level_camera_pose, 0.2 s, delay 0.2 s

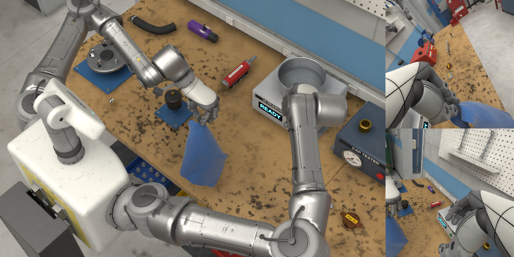R 169 1216 943, -34 93 12, 14 -8 99, 47, tips 13 19 134, 25 82 135, 6 83 135, -11 84 131. L -65 1373 1049, 0 100 0, -88 -1 47, 0, tips 16 -35 135, 25 -49 134, 8 -52 136, -11 -52 132. Camera 2597, -6 80 60, 100 7 0
R542804486466593512514492599047t500500500i500500500m500500500r500500500 L484843512500600500412499547000t500500500i500500500m500500500r500500500

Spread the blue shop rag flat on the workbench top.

R539825497455589505504496600047 L484843512500600500412500547000t503476492i496509496m498507496
